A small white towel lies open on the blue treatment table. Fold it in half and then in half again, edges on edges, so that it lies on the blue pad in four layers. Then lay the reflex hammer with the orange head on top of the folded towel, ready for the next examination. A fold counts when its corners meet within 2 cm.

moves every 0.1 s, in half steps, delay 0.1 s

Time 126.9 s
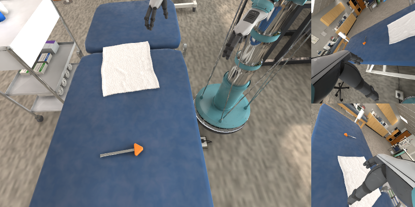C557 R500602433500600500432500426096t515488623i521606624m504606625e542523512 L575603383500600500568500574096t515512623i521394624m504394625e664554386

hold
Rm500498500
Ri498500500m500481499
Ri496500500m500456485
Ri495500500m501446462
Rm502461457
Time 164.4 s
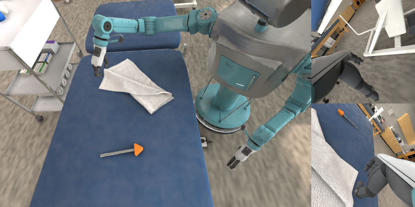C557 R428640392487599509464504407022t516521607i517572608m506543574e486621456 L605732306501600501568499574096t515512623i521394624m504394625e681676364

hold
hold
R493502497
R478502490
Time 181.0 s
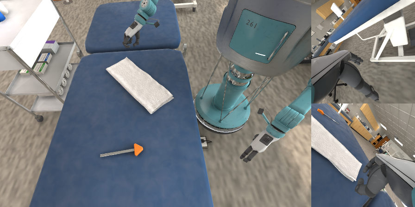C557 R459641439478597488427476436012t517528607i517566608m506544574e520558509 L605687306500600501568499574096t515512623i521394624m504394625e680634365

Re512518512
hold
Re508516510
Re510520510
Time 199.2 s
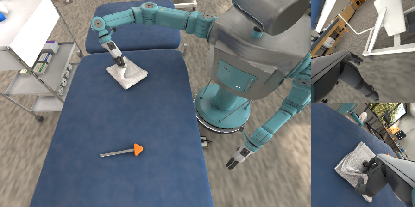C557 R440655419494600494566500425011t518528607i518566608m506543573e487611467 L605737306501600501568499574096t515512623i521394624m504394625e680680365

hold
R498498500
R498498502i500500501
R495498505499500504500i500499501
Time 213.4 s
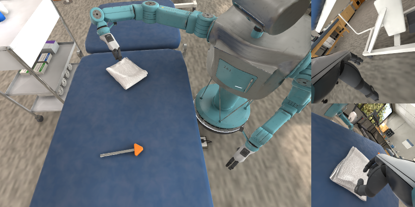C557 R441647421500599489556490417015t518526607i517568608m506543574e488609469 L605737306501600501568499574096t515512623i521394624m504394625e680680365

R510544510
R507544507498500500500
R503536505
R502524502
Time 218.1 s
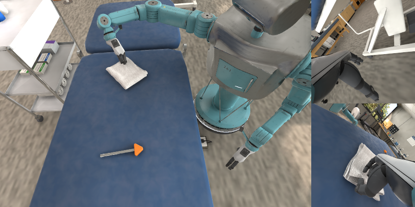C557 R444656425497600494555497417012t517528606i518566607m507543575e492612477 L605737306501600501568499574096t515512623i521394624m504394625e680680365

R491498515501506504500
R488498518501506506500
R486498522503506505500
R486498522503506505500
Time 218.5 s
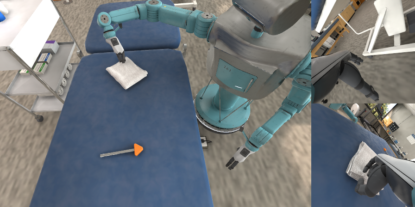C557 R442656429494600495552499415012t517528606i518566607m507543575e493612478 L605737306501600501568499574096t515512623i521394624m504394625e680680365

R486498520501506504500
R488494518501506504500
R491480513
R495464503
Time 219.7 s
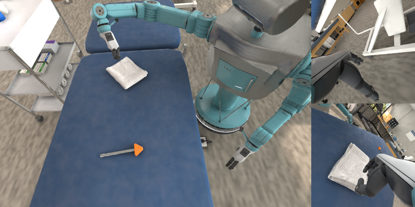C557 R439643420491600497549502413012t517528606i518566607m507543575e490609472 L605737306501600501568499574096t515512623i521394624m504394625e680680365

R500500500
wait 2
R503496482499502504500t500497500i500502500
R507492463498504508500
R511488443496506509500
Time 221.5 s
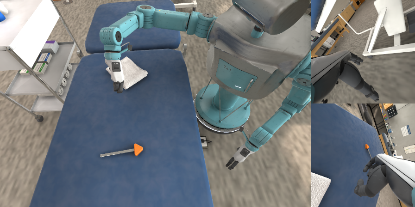C557 R450638361466594494534506406015t517525606i518568607m507543575e483605449 L605737306501600501568499574096t515512623i521394624m504394625e680680365

R520504398496506511500
R520504396496506511500
R520506398496506511500e508490416
R520508398496506511500e514488415
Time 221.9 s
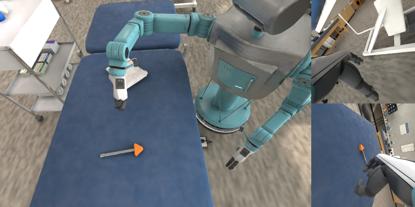C557 R454639339458591493528506404015t517525606i518568607m507543575e482604433 L605737306501600501568499574096t515512623i521394624m504394625e680680365

R520506398495508513500
R520508398495508513500
R521510400495508513500
R517512410495508513500
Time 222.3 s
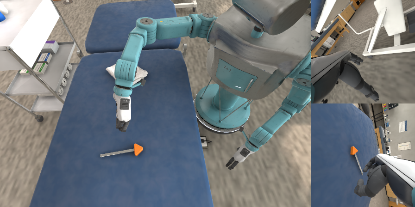C557 R458641317451587493523505403015t517525606i518568607m507543575e487602413 L605737306501600501568499574096t515512623i521394624m504394625e680680365

R515510421495508513500
R510510437
R507508452
R503506474
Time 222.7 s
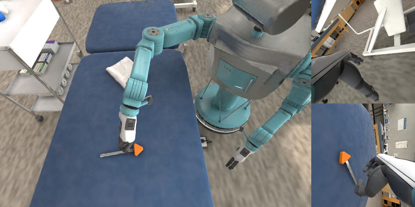C557 R462643300444583494517505402015t517525606i518568607m507543575e495604397 L605737306501600501568499574096t515512623i521394624m504394625e680680365

hold
R500500500
hold
R500500500
R502508498
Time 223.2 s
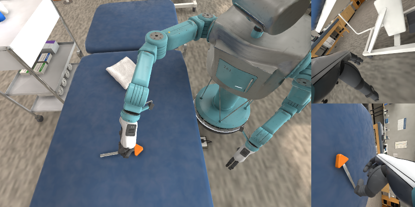C557 R462643297444582494517504402015t517525606i518568607m507543575e497605393 L605737306501600501568499574096t515512623i521394624m504394625e680680365

R507522495500502500500
R509540494
R510552492500502500500e503518494
R509556494e503520494
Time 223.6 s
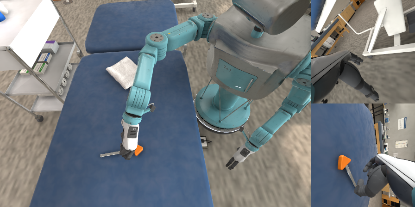C557 R463648296444582494516504401015t517525606i518568607m507543575e497607393 L605737306501600501568499574096t515512623i521394624m504394625e680680365

R507552495e503520496
R502540498
R500528500
R500514500
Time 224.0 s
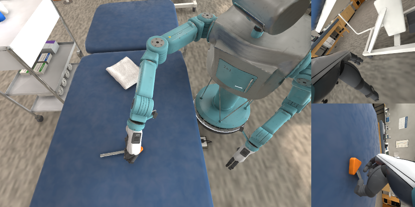C557 R465658295443582494516504401015t517525606i518568607m507543575e498611392 L605737306501600501568499574096t515512623i521394624m504394625e680680365

hold
hold
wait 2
R500502500
R500504500
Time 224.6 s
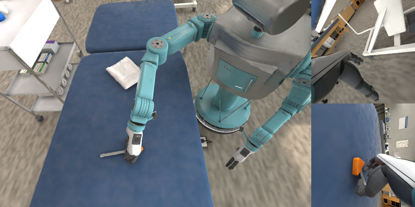C557 R465660295443582494516504401015t517525606i518568607m507543575e498612392 L605737306501600501568499574096t515512623i521394624m504394625e680680365

R500506500
Rt500505500i500495500
hold
Ri500495500
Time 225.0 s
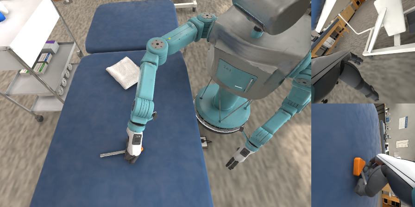C557 R465661295443582494516504401012t517528606i518566608m507543575e498612392 L605737306501600501568499574096t515512623i521394624m504394625e680680365

Rt500502500i500495500
Ri500495500
Rt500502500i500495500
Rt500503500i500495500
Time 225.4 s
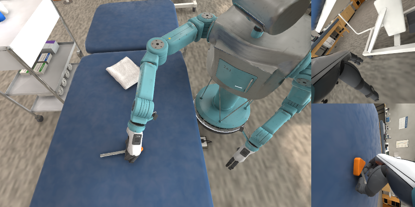C557 R465661295443582494516504401006t517531606i518560608m507543575e498612392 L605737306501600501568499574096t515512623i521394624m504394625e680680365

Rt500504500i500495500
Ri500500501
R500502500t500501499i500498499m500500499
R500504500t501504497i501496497m500500497
Rt501505497i501494497
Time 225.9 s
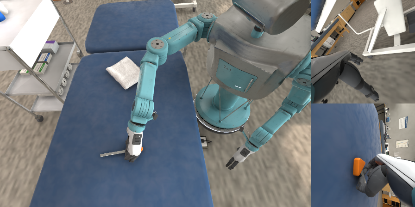C557 R465661295443582494516504401002t517533607i518557608m507543574e498612392 L605737306501600501568499574096t515512623i521394624m504394625e680680365

R500504500t501504498i501496498m500500497
Rt500504498i501495498m500500497
Rt500505497i501494497m500500497
R500506500m500500497
Rm500500497
Rm500500497
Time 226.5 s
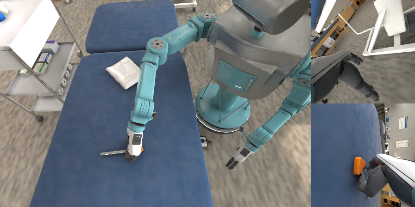C557 R465661295443582494516504401001t518534606i519557608m507543568e498612392 L605737306501600501568499574096t515512623i521394624m504394625e680680365

Rm500500497
hold
Rm500501498
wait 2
R500496500
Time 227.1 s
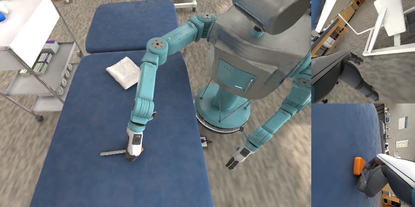C557 R465661295443582494516504401002t518534606i519557608m507544564e498612392 L605737306501600501568499574096t515512623i521394624m504394625e680680365

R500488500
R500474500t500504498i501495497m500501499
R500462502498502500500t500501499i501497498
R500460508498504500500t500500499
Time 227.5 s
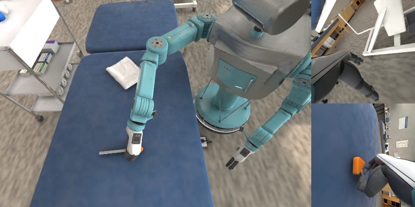C557 R465658295443582494516504401002t518534606i518557608m507545563e498611392 L605737306501600501568499574096t515512623i521394624m504394625e680680365

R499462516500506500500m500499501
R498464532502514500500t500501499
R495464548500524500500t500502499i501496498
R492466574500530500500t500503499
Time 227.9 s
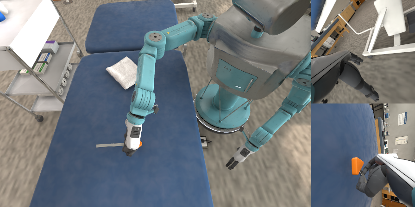C557 R465650300443582499508504400002t518534606i519557607m507544564e496606395 L605737306501600501568499574096t515512623i521394624m504394625e680680365

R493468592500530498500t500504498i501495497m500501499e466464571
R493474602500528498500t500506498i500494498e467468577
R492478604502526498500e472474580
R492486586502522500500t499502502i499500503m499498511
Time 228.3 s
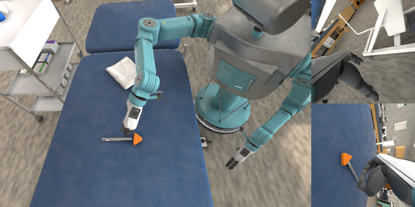C557 R463643320444582510487503401000t518538604i520551605m507545563e489600409 L605737306500600501568499574096t515512623i521394624m504394625e680680365

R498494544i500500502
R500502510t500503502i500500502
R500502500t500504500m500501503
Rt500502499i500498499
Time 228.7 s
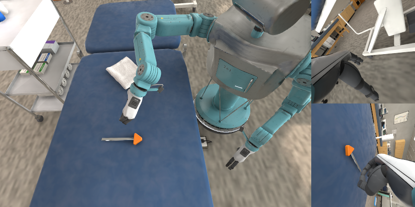C557 R462642328445582514480504402000t517540607i519552608m506543574e486598418 L605737306501600501568499574096t515512623i521394624m504394625e680680365

Rt500502498i500496498m500500498
hold
R500502490499498496500t501500499i500500499m500500498
R500502478498496489500t500493500i499509500m500500501
R501506464499492482500t500488500i498516500m500500502
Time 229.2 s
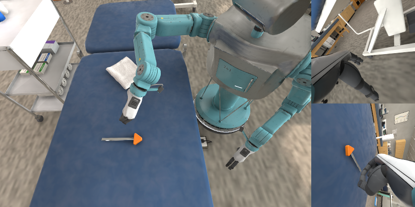C557 R462642328446583514481504402000t517540606i519551608m506543572e486598417 L605737306501600501568499574096t515512623i521394624m504394625e680680365

R500510455499490475500t500487501i498515500m500500502
R501516453497488471500t500491502
R502520456496488469500t500496500
R501522462494488468500
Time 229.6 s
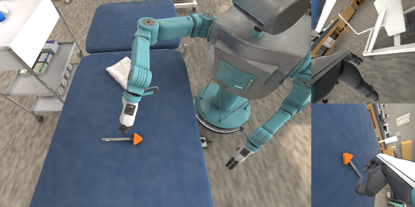C557 R463645319460591510488506401014t517526607i517568607m506543574e488601410 L605737306501600501568499574096t515512623i521394624m504394625e680680365

R501526465495488471500
R499534471496490477500
R500542478499494485500
R501546486499498494500
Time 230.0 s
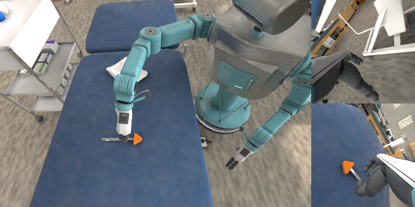C557 R464650311479598505497505400016t517525606i517569607m506543574e491607402 L605737306501600501568499574096t515512623i521394624m504394625e680680365

R500546490
R499538494498500500500
R500526498
R500512500
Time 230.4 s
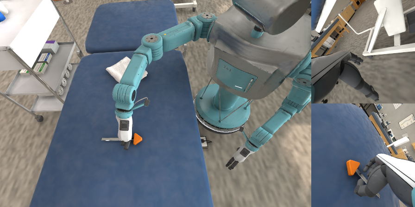C557 R464660309482598504498504400016t517525606i517569607m506543574e493612399 L605737306501600501568499574096t515512623i521394624m504394625e680680365

R500506500
hold
hold
hold
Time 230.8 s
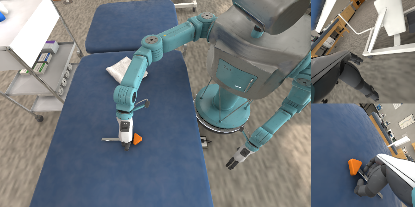C557 R464661309482598504498504400016t517525606i517569607m506543574e493613399 L605737306501600501568499574096t515512623i521394624m504394625e680680365

hold
R500502500
hold
R500504500
R500504500t500504500i500496500
R500504500t500505500
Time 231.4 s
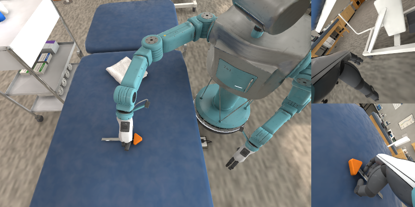C557 R464662309482598504498504400015t517525606i517568607m506543574e493613399 L605737306501600501568499574096t515512623i521394624m504394625e680680365

Ri500496501
Ri500496501
Ri500496501
Rt500502500i500495500
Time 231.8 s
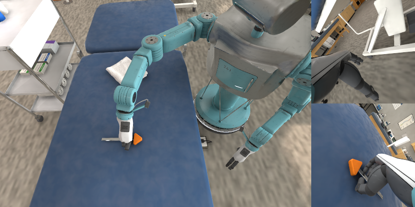C557 R464662309482598504498503400008t517530606i518563608m506543574e493613399 L605737306501600501568499574096t515512623i521394624m504394625e680680365

Rt500503500i500495500
Rt500503500i500495500
Rt500503500i500495500
Rt500503500i500500501
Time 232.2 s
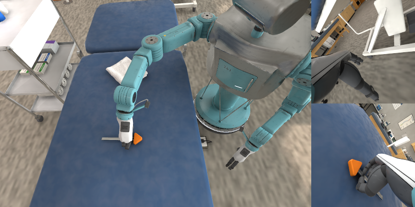C557 R464662309482598504498503400002t517533607i518558608m506543574e493614399 L605737306501600501568499574096t515512623i521394624m504394625e680680365

Rt500500499i500499499
R500506502t501503497i501496497m500500498
Rt501505496i501493496m500500497
Rt501505497m500500497
Rt501506498i501494498m500500497
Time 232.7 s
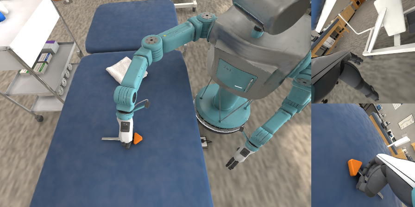C557 R464662309482598504498503400001t518534605i519557606m506543572e493614399 L605737306501600501568499574096t515512623i521394624m504394625e680680365

R500504500m500500497
Rm500500497
Rm500500497
R500506502
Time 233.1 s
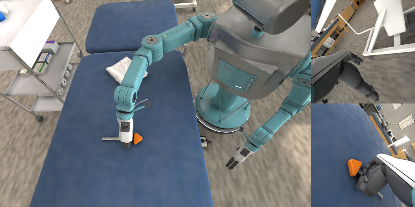C557 R464662309482598504498503400000t518534606i519556606m506543568e493614399 L605737306501600501568499574096t515512623i521394624m504394625e680680365

Rm500500497
hold
hold
R500498500m500501498
R500494502
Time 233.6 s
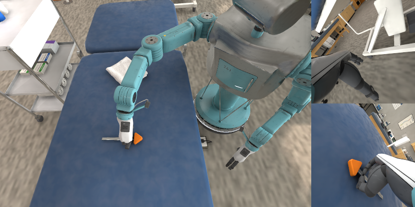C557 R464662309482598504498503400000t518534606i519556606m506543564e493614399 L605737306501600501568499574096t515512623i521394624m504394625e680680365

R500486502
R502480502t500504498i501496499m500501499
R502480502t500502499i500498500m500501500
R500482502i500498499m500500501
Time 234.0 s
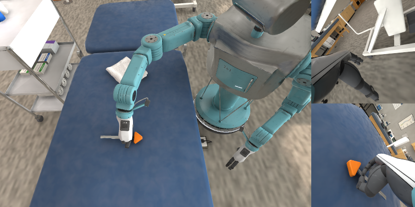C557 R465659309482598504499504400002t518534606i519557608m506545563e493612400 L605737306501600501568499574096t515512623i521394624m504394625e680680365

R500482502
R500484502i501496498
R500490502t500503498i501495497
Rt500504498
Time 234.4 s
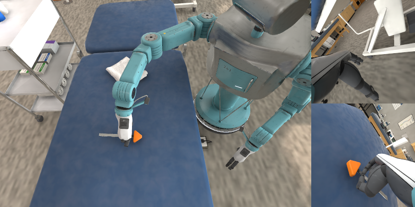C557 R465656310482598504499504400002t518534606i519557608m506545564e492611400 L605737306501600501568499574096t515512623i521394624m504394625e680680365

Ri501494497m500500499
Rt500505498i501494497
hold
R501498504t501507497i502493496
